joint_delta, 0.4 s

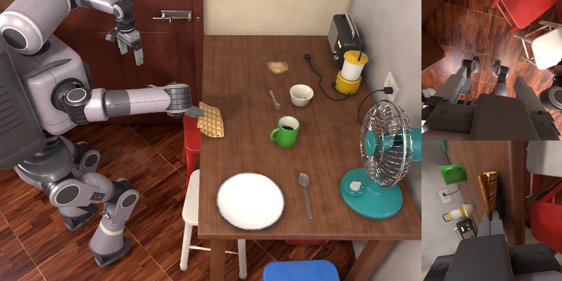R joints 93 41 -129 117 -152 98 47, 472 -333 54, 61 -62 -49, -35 34 -87, 5. L joints 100 7 -85 88 100 -96 82, 404 -11 205, 0 0 -100, 0 -100 0, 94. Torso joints 302. Camera -295 -1172 1166, 47 47 -75, 71 -70 0

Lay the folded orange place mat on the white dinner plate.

R603605513536573421385499 L498500498501498502500500 T502
